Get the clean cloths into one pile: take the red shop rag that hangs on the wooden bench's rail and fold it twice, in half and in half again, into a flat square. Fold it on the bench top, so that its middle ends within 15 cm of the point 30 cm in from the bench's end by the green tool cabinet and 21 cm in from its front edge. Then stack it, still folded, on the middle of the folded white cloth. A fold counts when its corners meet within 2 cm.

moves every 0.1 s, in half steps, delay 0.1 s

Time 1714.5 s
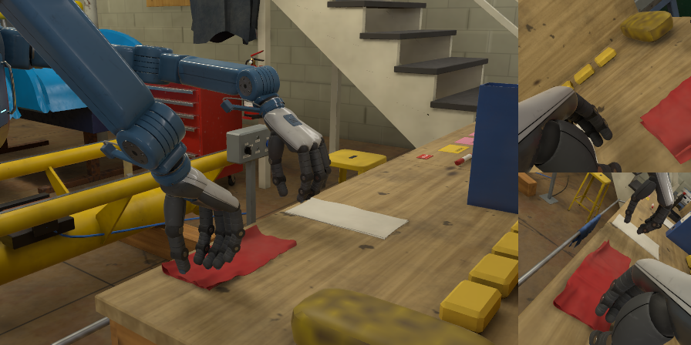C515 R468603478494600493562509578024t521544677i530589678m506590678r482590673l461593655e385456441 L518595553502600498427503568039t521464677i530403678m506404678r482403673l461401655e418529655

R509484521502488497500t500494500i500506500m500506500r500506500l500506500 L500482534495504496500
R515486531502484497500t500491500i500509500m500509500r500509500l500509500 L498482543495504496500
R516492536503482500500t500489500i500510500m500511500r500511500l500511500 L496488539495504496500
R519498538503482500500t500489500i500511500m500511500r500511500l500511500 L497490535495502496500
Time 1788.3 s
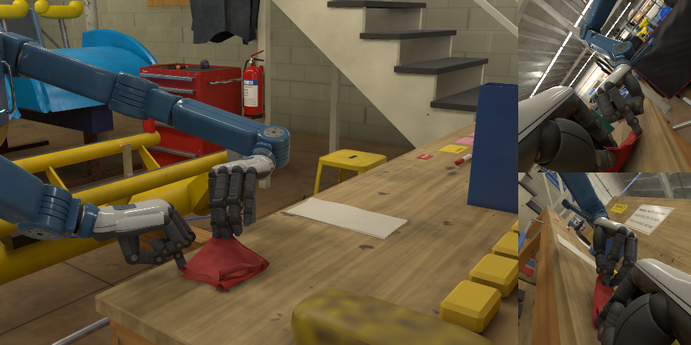C515 R458614495553584511577447536000t530563614i524568677m508562606r486557594l468555585e358504407 L479602512487578439550558564000t518444677i531428679m506427679r482430673l461427655e412547617

hold
Ri500499500
Ri500499500
hold
Ri500498499
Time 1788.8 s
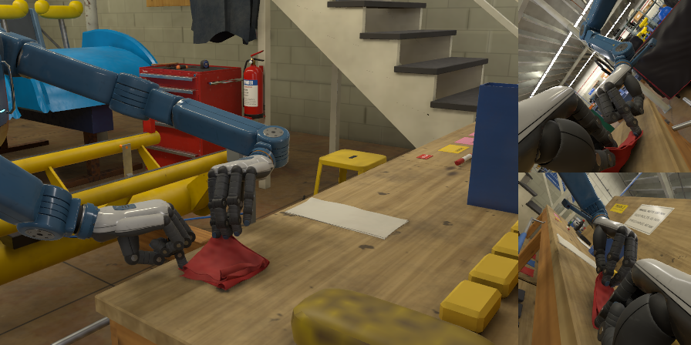C515 R458614495553584511577447536000t530563614i524570677m508562606r486557594l468555585e358504407 L479602512487578439550558564000t518444677i531428679m506427679r482430673l461427655e412547618

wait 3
Ri500501500
hold
L495496504
Ri499502501
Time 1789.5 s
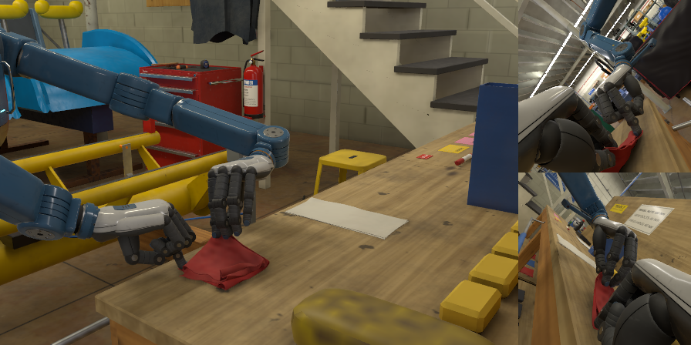C515 R459614495553584511577447536000t530563614i524568677m508562606r486557594l468555585e358504407 L479602512487578439550558564000t518444677i531428679m506427679r482430673l461427655e412547618

Ri500501500
Ri500502501
R497504500i500501500
hold
Ri500499500
Ri499501500
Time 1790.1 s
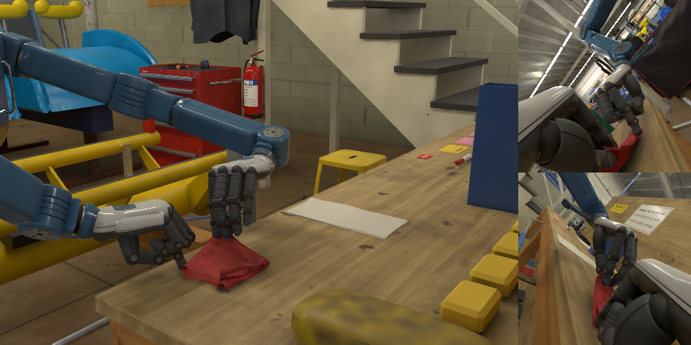C515 R459614495553584511577447536000t530563614i524568677m508562606r486557594l468555585e358504407 L479602512487578439550558564000t518444677i531428679m506427679r482430673l461427655e412547617

hold
Ri500499499
Ri500497499
hold
hold
